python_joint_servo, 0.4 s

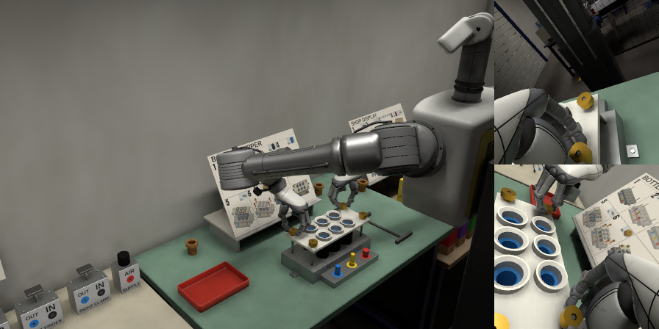R joints 30 54 -64 126 33 -52 27, 489 -137 145, -1 -1 -100, 62 78 -1, 20, tips 15 31 134, 27 69 134, 6 67 134, -11 47 60. L joints 64 45 -81 101 110 -72 -94, 490 124 145, 1 -1 -100, 89 46 0, 21, tips 15 -31 134, 25 -68 135, 6 -68 134, -11 -46 60. Torso joints 914. Base. Camera -432 1122 1016, 69 -59 -42, -66 -75 -1
right.servo_j([0.515, 0.946, -1.117, 2.198, 0.570, -0.902, 0.477])
right.gripper.move(0.020)
right.move_thumb(0.015, 0.031, 0.134)
right.move_index(0.027, 0.069, 0.134)
right.move_middle(0.006, 0.067, 0.134)
right.move_ring(-0.011, 0.047, 0.060)
left.servo_j([1.111, 0.778, -1.420, 1.761, 1.924, -1.255, -1.633])
left.gripper.move(0.021)
left.move_thumb(0.015, -0.031, 0.134)
left.move_index(0.025, -0.068, 0.135)
left.move_middle(0.006, -0.068, 0.134)
left.move_ring(-0.011, -0.046, 0.060)
torso.move(0.914)
base.move(0.000, 0.000, 0.000)

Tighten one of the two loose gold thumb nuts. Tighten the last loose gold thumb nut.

right.servo_j([0.417, 0.873, -1.052, 2.216, 0.377, -1.034, 0.682])
right.gripper.move(0.005)
right.move_thumb(0.018, 0.063, 0.122)
right.move_index(0.024, 0.057, 0.131)
right.move_middle(0.006, 0.056, 0.129)
left.servo_j([1.132, 0.734, -1.434, 1.732, 1.922, -1.342, -1.736])
left.gripper.move(0.006)
left.move_thumb(0.017, -0.062, 0.122)
left.move_index(0.023, -0.054, 0.130)
left.move_middle(0.006, -0.057, 0.130)
